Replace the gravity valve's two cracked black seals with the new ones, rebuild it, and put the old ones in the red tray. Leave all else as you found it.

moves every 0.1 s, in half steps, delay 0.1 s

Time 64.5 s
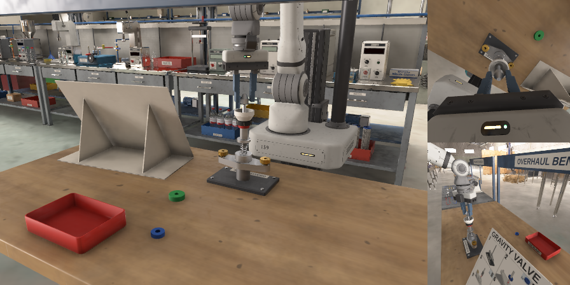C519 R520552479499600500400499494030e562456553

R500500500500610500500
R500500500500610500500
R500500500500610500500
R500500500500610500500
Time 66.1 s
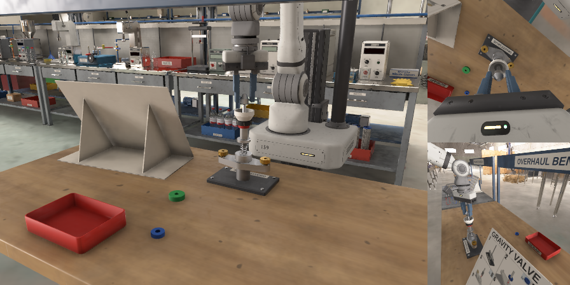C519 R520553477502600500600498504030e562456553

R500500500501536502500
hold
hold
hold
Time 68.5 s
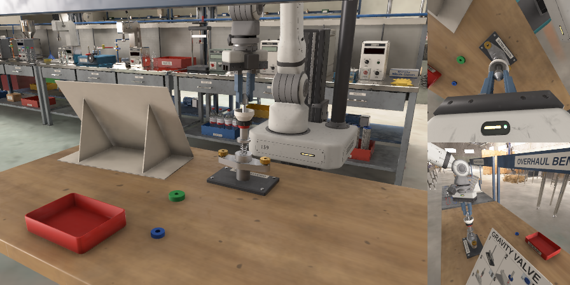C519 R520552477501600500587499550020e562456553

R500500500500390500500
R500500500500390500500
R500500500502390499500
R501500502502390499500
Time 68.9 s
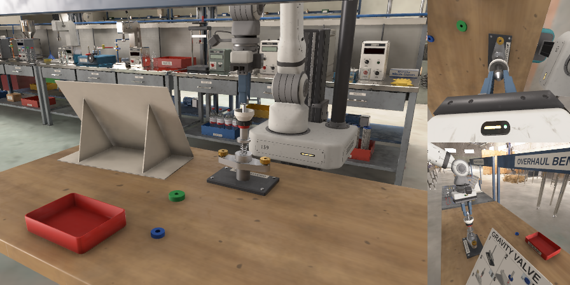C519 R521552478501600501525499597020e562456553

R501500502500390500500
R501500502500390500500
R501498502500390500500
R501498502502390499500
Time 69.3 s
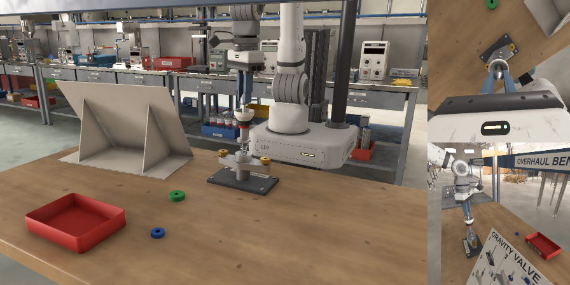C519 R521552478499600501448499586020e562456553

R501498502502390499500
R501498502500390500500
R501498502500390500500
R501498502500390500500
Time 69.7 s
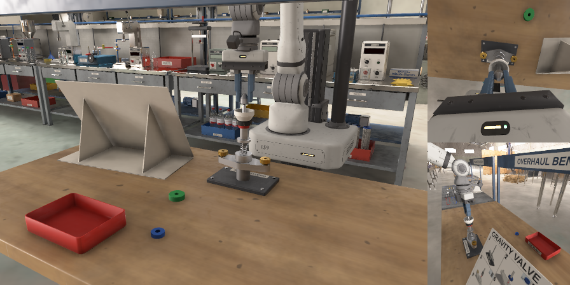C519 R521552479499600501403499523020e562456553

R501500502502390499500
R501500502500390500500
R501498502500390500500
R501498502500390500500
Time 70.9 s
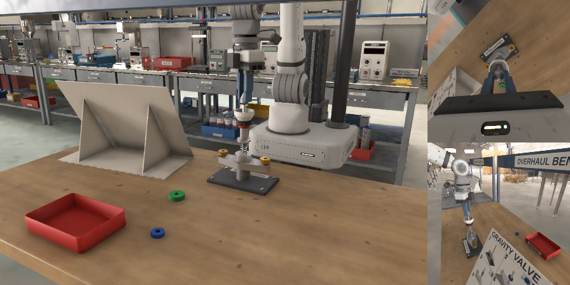C519 R519552478500600499545499411020e562456553

hold
hold
hold
hold
hold
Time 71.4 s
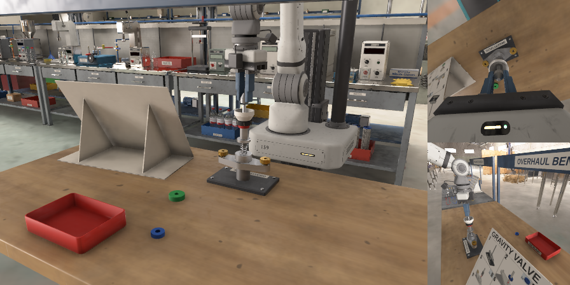C519 R519552478501600499563499423020e562456553

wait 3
R500498500
R500496500
R500492500
R498490501
R499488503
R501486502
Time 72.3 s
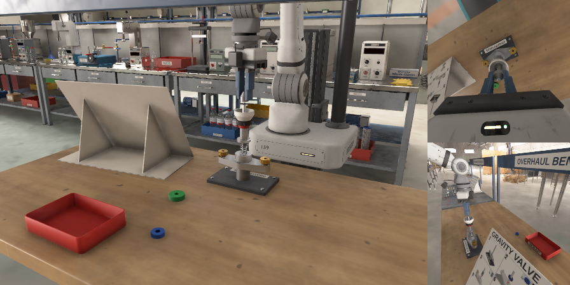C519 R519551478501600499563499423020e562456554

R500486500
R500488500
R500488500
R500488500
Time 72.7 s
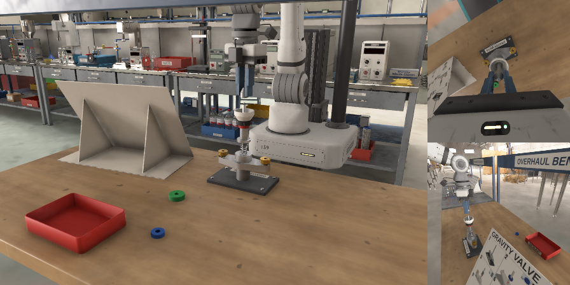C519 R519548478501600499563499423020e563456555

R500488500
R500490500
R500492500
hold
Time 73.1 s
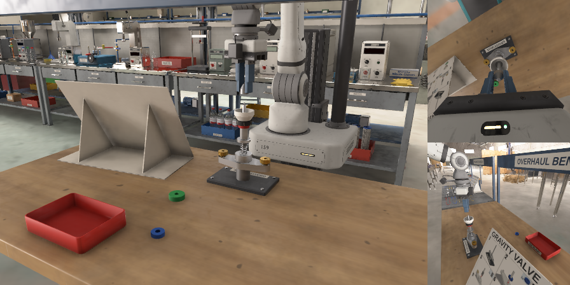C519 R519546478501600499563499423020e563456555

hold
R504500488500506500500
R509502474500512500500
R515504458500518500500
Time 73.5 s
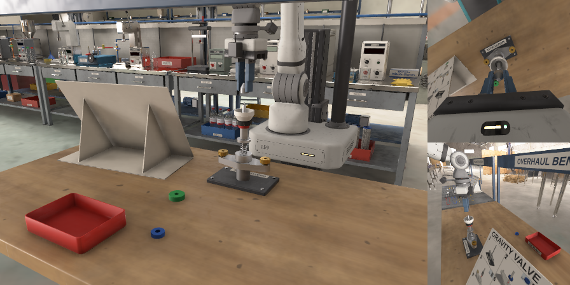C519 R520545477501600499562499422020e563456555

R520506448500524500500
R523508438500530500500
R525508431500534500500
R526508429497536499500
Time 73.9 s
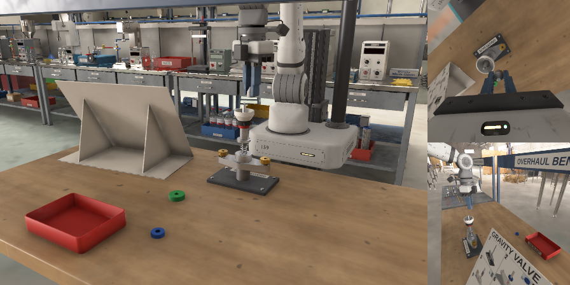C519 R523546469500600499551499414020e560457547

R527508430497534499500
R527508430500534500500
R526508429500534500500
R525512431500536500500
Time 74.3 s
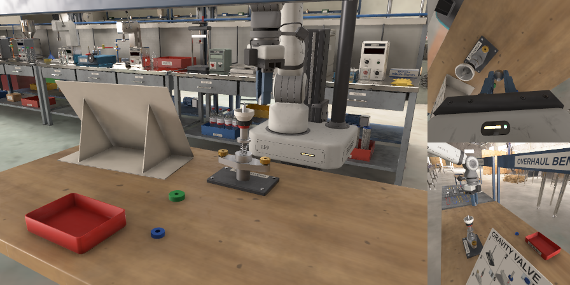C519 R529548453500600499524499403020e559460536

R524514437497536499500
R522522444497534499500
R519530453500534500500
R514540464500534500500
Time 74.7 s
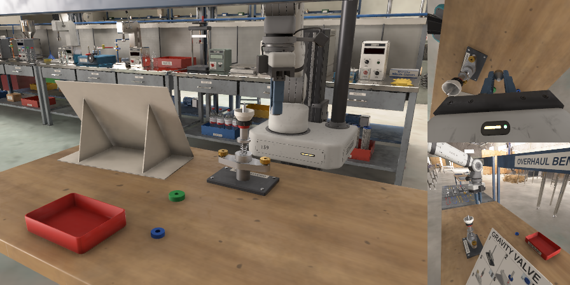C519 R534552439499600499499499400020e558464525

R510548472500534500500
R506558481500534500500
R503566491500534500500
R501572497498536501500
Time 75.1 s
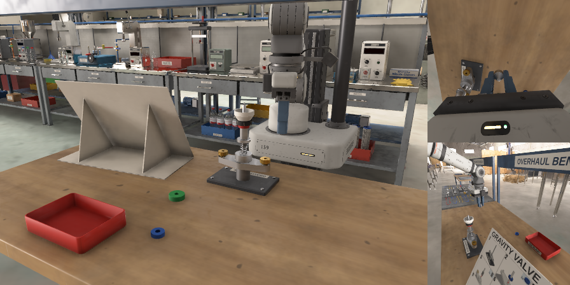C519 R537562433499600499474499403020e557468517

R500574500498536501500
R500576500500534500500
R500578500500534500500
R500576500500534500500
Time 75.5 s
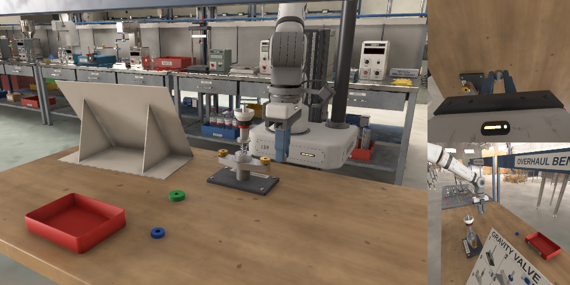C519 R537578433499600499450499413020e556472511

R501576502500534500500
R500572500500532500500
R501568502500528500500
R501558502497520499500
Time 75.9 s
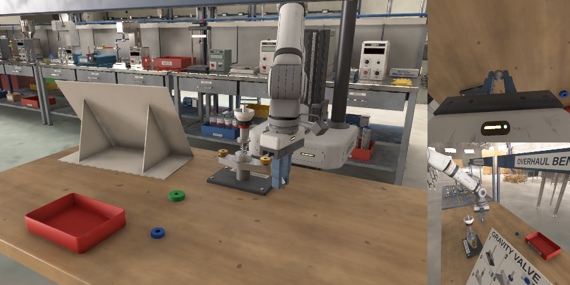C519 R537592433499600500433499426020e554477504

R501548502497514499500
R498538501500508500500
R500530500
R500522500
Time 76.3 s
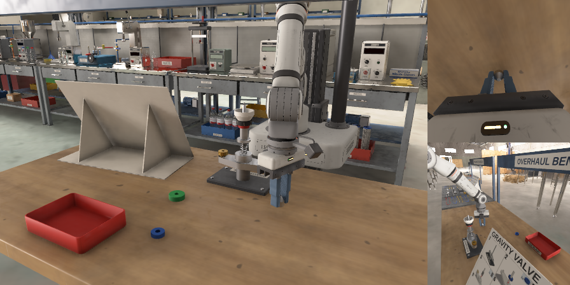C519 R538605433499600500423499437020e553481499

R501514502
R500506500
R500502500
hold
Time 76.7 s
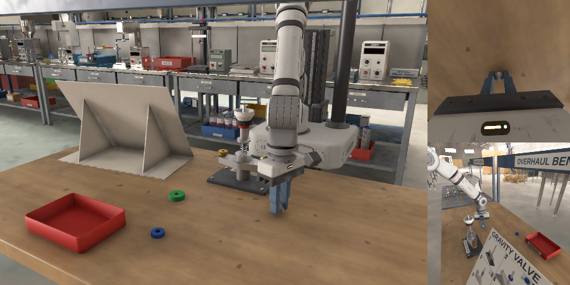C519 R538608433499600500423499437020e553483497

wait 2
R500500500
R500502500
R500504500
hold
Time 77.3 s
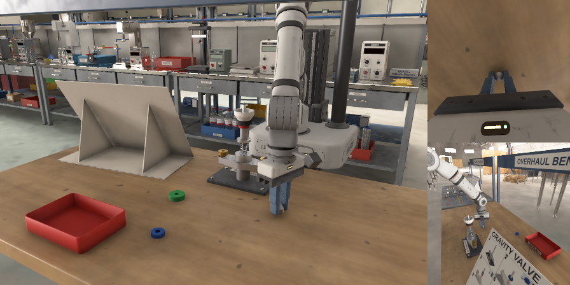C519 R538609433499600500423499437020e553483497

R501502502
R501502502
R500504500
R500504500
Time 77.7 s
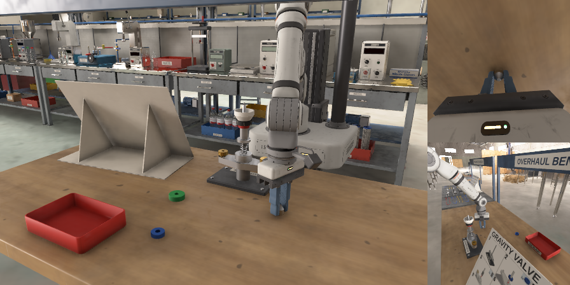C519 R538609433499600500423499437020e553483497

hold
R500502500
R500504500
R500500500
hold
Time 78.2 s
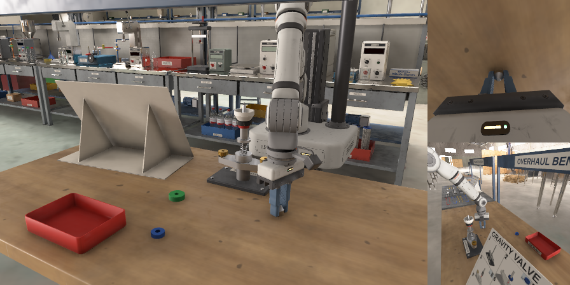C519 R538610433499600500423499437020e553484496

hold
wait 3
R500500500500500500516
hold
hold
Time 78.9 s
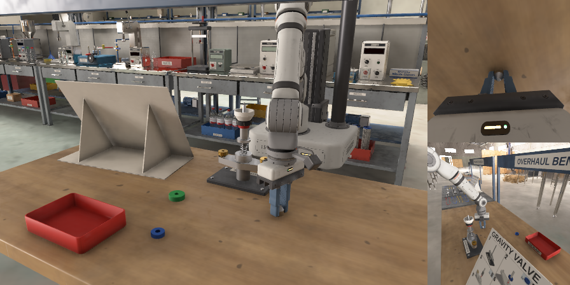C519 R538610433499600500423499437022e553484496

hold
hold
hold
R500490500500500500536
R498480501
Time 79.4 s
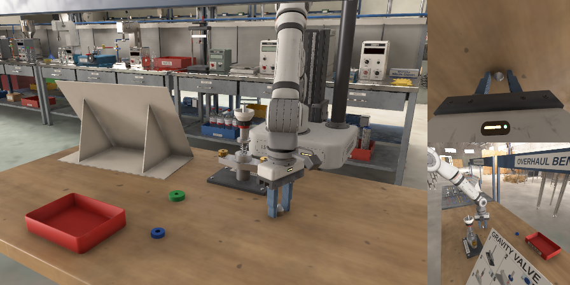C519 R538610433499600500423499437036e553484496

R500466500
R501458502
R501444502500506500500
R499436506500510500500
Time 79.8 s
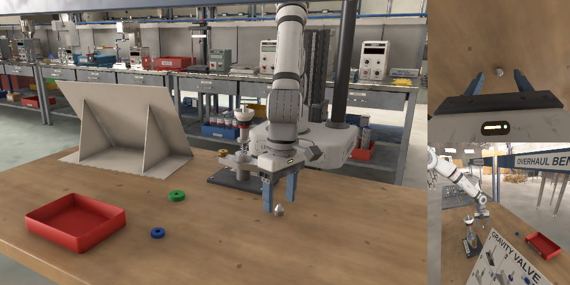C519 R538604433499600500423499437072e553481500

R496424508500516500500
R497418509500522500500
R498414511500528500500
R498412511500530500500
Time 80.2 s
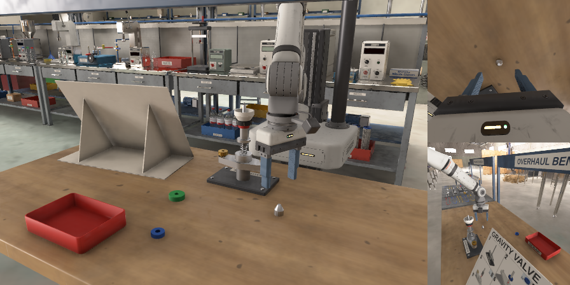C519 R537588435499600499416498446072e555474508

R498412511502530499500
R496410512502530499500
R496410512500530500500
R496410512500530500500
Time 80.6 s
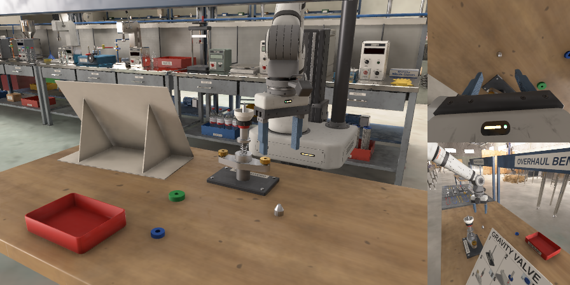C519 R537570437499600500406499465072e557468517

R494416519500530500500
R491424526500532500500
R486438539503534501500
R481454550503534501500
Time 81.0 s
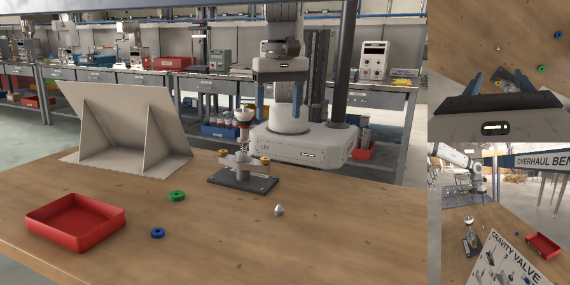C519 R536552441499600500401499487072e558464526

R478472559500534500500
R475484569500534500500
R474490574500534500500
R470494577500534500500
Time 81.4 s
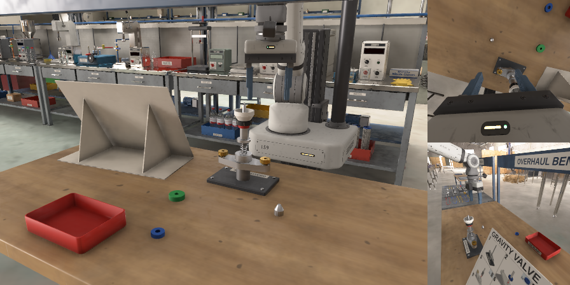C519 R531545453499600500401499512072e559460537

R470494577500534500500
R470494577502532499500
R472498573503532501500
R475504566501530502500
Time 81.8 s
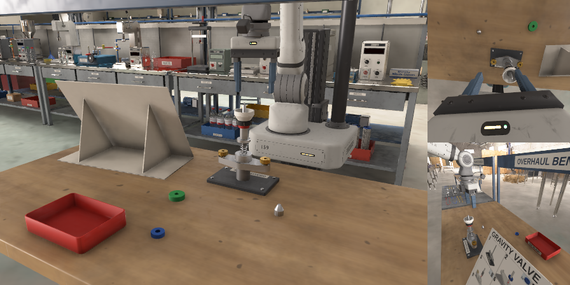C519 R525544469499600500407499536072e561457549

R483514546500520500500
R491524526500512500500
R494526509
R497520502
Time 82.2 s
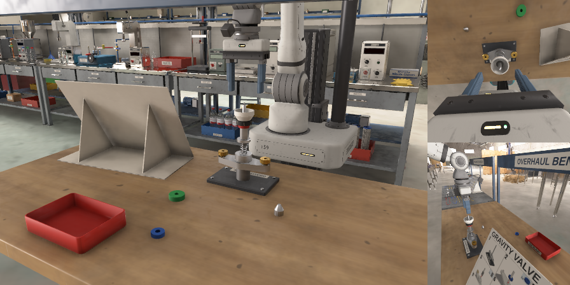C519 R521547479499600501414499550072e563456555

R500510500
hold
hold
hold
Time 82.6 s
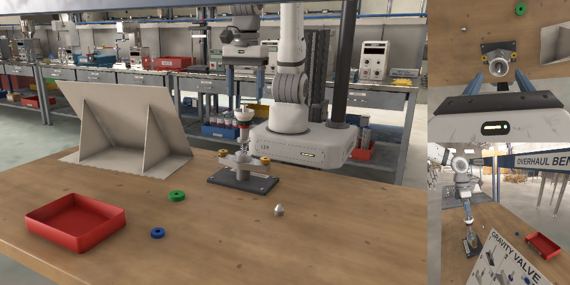C519 R521550479499600501414499551072e562456554

R498506501
R498512501
R500522500
R501528502
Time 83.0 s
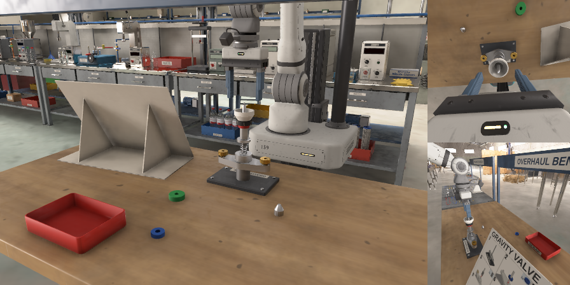C519 R521551479499600501414499551072e562456554

R500534500
R500536500
R500536500
R500532500
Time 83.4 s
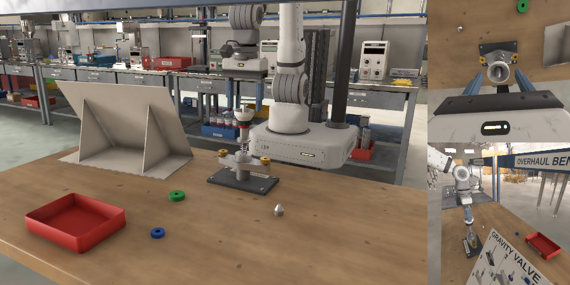C519 R521559479499600501414499551072e561456551

R500524500
R499518498
hold
R500502500
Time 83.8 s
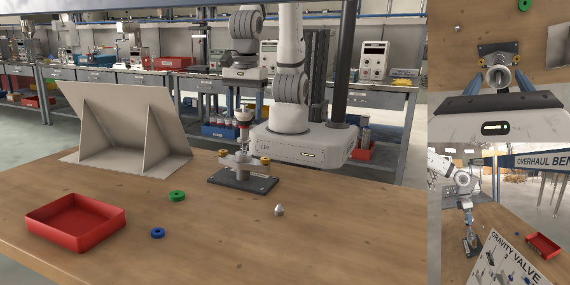C519 R521564479499600501414499551072e559457549

hold
hold
R500500500500500500496
hold
hold
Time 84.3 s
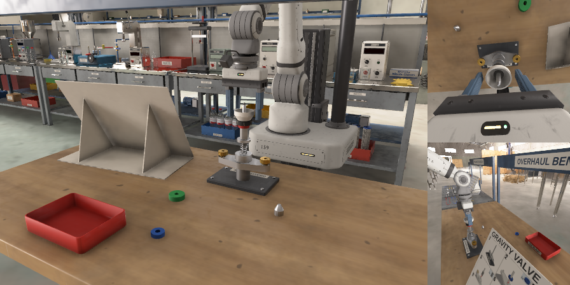C519 R521563479499600501414499551072e559457549

R500500500500500500496
hold
R500500500500500500496
hold
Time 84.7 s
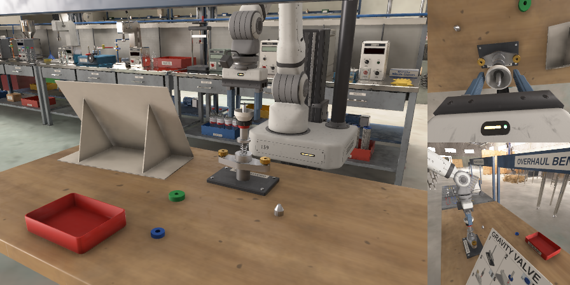C519 R521564479499600501414499551064e559457549

R500500500500500500496
hold
R500500500500500500496
hold
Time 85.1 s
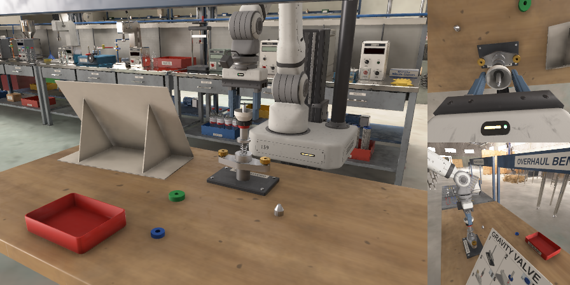C519 R521564479499600501414499551056e559457549

R500500500500500500496
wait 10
R501498502
R501496502
R500492500
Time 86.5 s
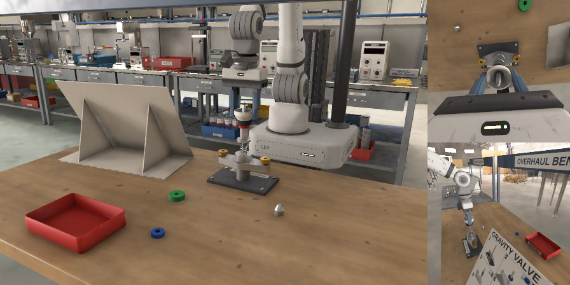C519 R521563479499600501414499551053e559457549

R500490500
R500488500
R500488500
R500488500
